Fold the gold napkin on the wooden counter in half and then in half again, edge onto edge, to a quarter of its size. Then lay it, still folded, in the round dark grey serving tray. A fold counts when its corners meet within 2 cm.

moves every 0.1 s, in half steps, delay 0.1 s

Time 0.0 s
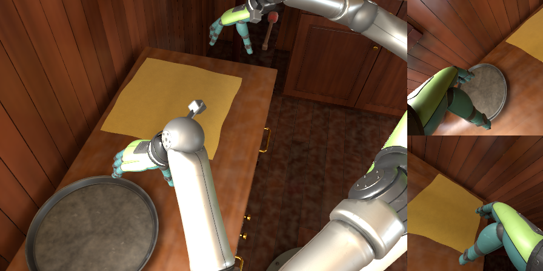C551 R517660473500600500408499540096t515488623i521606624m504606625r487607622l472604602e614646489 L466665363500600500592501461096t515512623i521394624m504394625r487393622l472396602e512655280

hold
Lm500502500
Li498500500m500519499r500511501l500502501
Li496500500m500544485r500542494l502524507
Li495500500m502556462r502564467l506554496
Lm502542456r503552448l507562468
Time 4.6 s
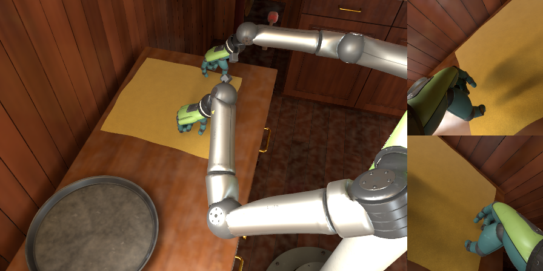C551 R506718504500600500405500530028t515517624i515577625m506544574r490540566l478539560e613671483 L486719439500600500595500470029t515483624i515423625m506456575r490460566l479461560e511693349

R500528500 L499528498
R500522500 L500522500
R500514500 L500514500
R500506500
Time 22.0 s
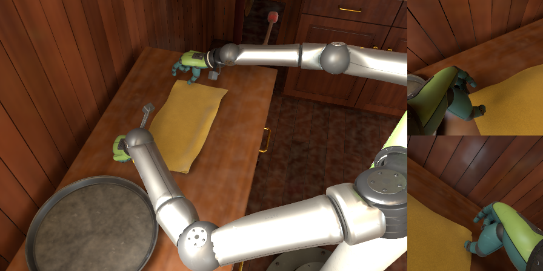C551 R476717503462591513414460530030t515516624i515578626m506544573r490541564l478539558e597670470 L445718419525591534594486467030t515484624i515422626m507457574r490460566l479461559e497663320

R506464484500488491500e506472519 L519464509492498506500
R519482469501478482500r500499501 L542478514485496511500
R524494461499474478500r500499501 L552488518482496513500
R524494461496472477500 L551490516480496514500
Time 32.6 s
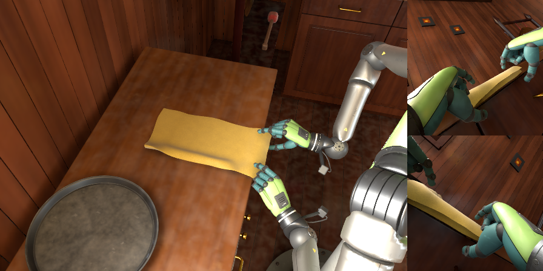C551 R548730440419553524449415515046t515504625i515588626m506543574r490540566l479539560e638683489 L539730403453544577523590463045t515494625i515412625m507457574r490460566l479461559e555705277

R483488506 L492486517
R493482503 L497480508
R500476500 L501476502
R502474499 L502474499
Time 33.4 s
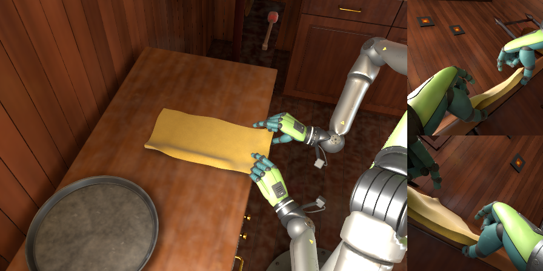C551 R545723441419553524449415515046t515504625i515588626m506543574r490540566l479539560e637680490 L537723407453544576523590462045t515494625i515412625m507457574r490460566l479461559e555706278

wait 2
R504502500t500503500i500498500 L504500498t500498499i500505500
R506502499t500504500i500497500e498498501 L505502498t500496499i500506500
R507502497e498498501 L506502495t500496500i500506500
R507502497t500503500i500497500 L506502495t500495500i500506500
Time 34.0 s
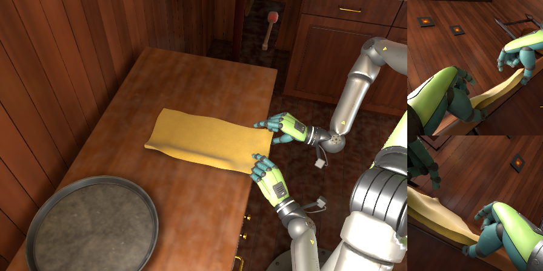C551 R545723441419553524449415515044t515506625i515587626m506543574r490540566l479539560e637680491 L538723406453544577523590462042t515492624i515416625m507457574r490460566l479461559e555706278

R507504497t500503500i500497500 L506502495t500495500i500506500
R508504499t500503500i500497500 L506504495t500496500i500505500
R507502497t500503500i500496500 L506504495t500496500i500505500
R507502497t500503500i500496500 L506502495t500496500i500505500
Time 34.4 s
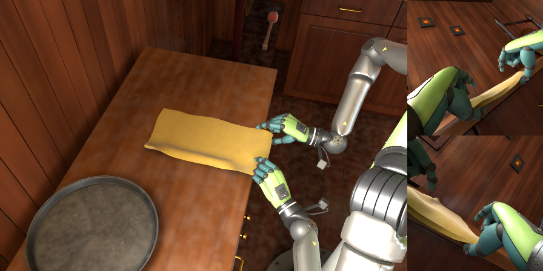C551 R547724440419553524449415515038t515510625i515583626m506543574r490540566l479539560e638680490 L539724405453544577523590462033t515487624i515422625m507457574r490460566l479461559e556705277

R508502499t500503500i500496500 L505502496t500496500i500505500
R508502499t500503500i500495500 L505502496t500496500i500504500
R505502498t500503500i500495500 L506502495t500496500i500504500
R505502498t500504500i500494500 L506502495t500496500i500504500
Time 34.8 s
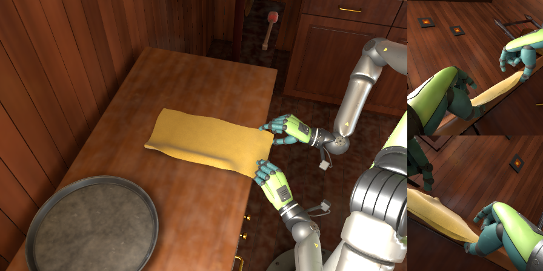C551 R549724440419553524449415515033t515513625i515578626m506543574r490540566l479539560e639681491 L540724404453544577523590462026t515483624i515428625m507457574r490460566l479461559e556705276

R507502497t500504500i500494500 L506502495t500496500i500504500
R508502499t500504500i500493500e514510498 L506502495t500496500i500504500
R507502497t500505500i500493500e521514497 L506502495t500496500i500504500
R508502499t500505500i500493500e519514498 L506502495t500496500i500504500
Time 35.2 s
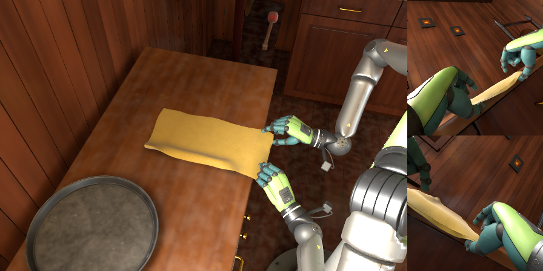C551 R550725439419553524449415515025t515517625i515571626m506543574r490540566l479539560e641682490 L542725403453544577523590462019t515478624i515432625m507457574r490460566l479461559e557704275

R508502499t500505500i500493500 L506502495t500496500i500504500
R505502498t500505500i500493500 L506502495t500496500i500504500
R507504497t500505500i501493500 L506502495t500496500i501505500
R507502497t500506500i501493500 L505502496t500496500i501505500
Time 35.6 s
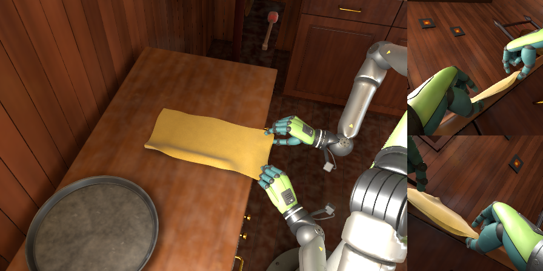C551 R552725439419553524449415515015t515523625i515563626m506543574r490540566l479539560e643684490 L543725402453544577523590462012t515474624i515437625m507457574r490460566l479461559e557704275

Rt500506500i501493500 L503502497t500496500i501505500
Rt500506499i501493499 Lt500496500i500505500
Rt500506500i501493499 Lt500496500i500505500
Rt500505500i501494499 Lt499496500i500505500
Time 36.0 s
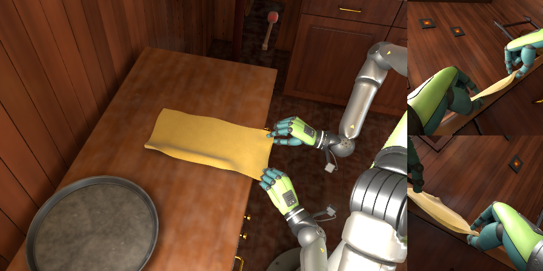C551 R553726439419553524449415515004t515530625i517554626m506543574r490540566l479539560e644684490 L544726401453544577523590462004t515469624i516443625m507457574r490460566l479461559e557704274

Rt499504500i500496499 Lt500496500i501505500
Rt499506500i500496499 Lt500495500i501505499
Lt500495500i501505499
Rt500507499 Lt500495500i501505499
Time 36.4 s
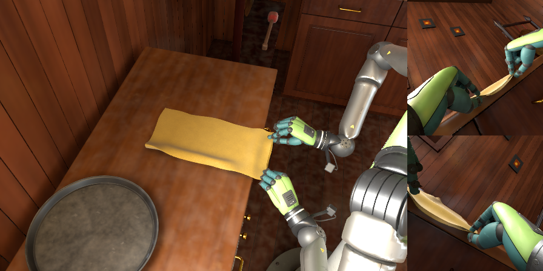C551 R553726439419553524449415515000t515534625i517549625m506543574r490540566l479539560e644684490 L544726401453544577523590462000t515465624i517448626m507457574r490460566l479461559e557704274

Rt501508499 Lt500494500
Rt501508499 Lt500493499
R500498500t501508497i501494498r500500499l500500499 L500496500t501492498i501506498
R498482501499500498500t502516494i503485494m500500497r500500497l500500498 L498480501t502485495i502514495m500500498r500500498l500499498
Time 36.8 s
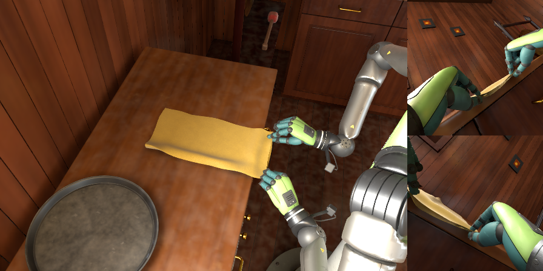C551 R553726439419553524449415515000t514537626i517552626m506543574r490540566l479539560e644684490 L544726401453544577523590462000t515463626i517448626m507457574r490460566l479461559e557704274

R495462502498500496500t503523491i504478490l500500497 L495462502t502478491i503522491m500500497r500500497l501500497
R481448506497500493500t503524491i504478490m500500497r500500497e492466517 L481452506t502476490i503523489m500500497l501499497
R464442512497500488500m500500497r500500497l501501497e481454517 L464446512i503522490m500500497r500500497l501499498
R452438515495500485500m500500497r500500497e475446518 L454440514t502474490i503522490m500500497r500500497l501500498
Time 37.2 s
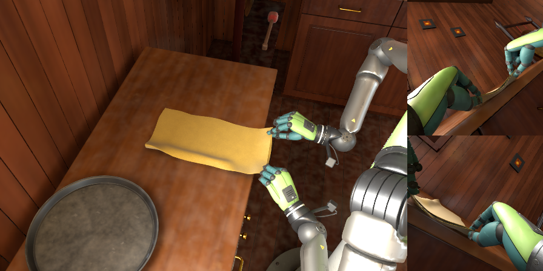C551 R551719439420556523447417516000t515537625i517551626m506543571r490540563l479539557e644680492 L542718402453544577523590462000t515464626i518449625m507457571r490460563l479461557e556702273

R448434517494500483500i504478490m500500497r500500497l501501498e473440517 L449434514m500500497l500500498
R442430517493500479500m500500497r500501497l500500498e465432514 L442432517498500496500m500500497r500500497l500500498
R434430519494500476500m500500497l500500498e459422512 L435434521499498492500m500500497l500500498
R427434522493500475500m500500497r500501497l500500498e454416505 L429434523496496486500m500500497r500499497l500499498
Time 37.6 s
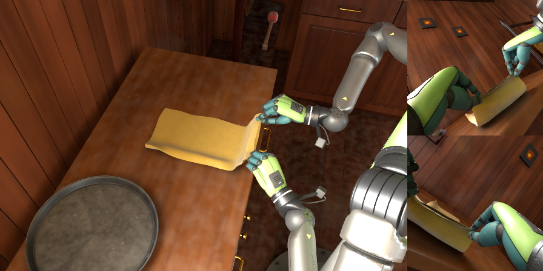C551 R540705443428567521436425519000t514538625i517551626m506543568r490540560l479540554e637667495 L531705405454545576524589462000t515464625i517449626m507456568r490460560l479460554e550700274

R424438526492500473500m500500497l500501498e453414499 L426438525494494481500m500500497l500499498
R418442526491500471500m500501498r500501498e451412494 L419442526494492476500m500499498
R416452527491500471500m500501498l500501499e450416486 L418452526493492475500m500499498r499499499l500499499
R423468524490502474500m500501499r500501499l500501499e450432481 L424470526489492472500l500499499
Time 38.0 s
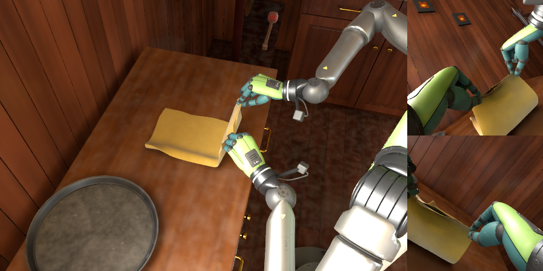C551 R523692447443581517423441522000t514538625i517551626m506544564r490541557l478541552e627649495 L515691410457553573537584460000t515464625i517449626m507456564r490459557l479459552e534695280

R435486521492502477500r500501499e455454479 L433486522489490470500m500499499r500499499
R445496518494500483500e462470480 L445496518490490469500r500499499
R455502516495500489500e470480483 L455500516490490469500
R460506514495500489500 L458504515490490467500r500499499
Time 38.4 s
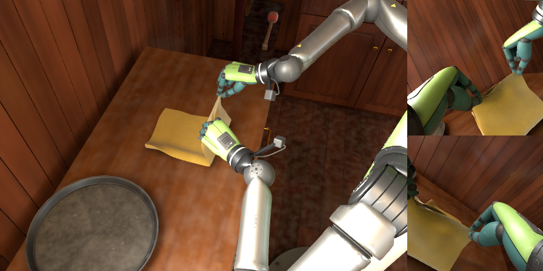C551 R509688452458590513414456525000t514538625i517551626m506545563r490542556l478542551e617637491 L500687415466567566556571458000t514464625i517449626m507455563r490458556l478458551e521688288

R460508514497500488500 L458508515488490468500
R460510514498500490500 L457510513488490468500
R458512515498500490500 L457510513490490467500
R457518513497500488500 L458514515490490467500
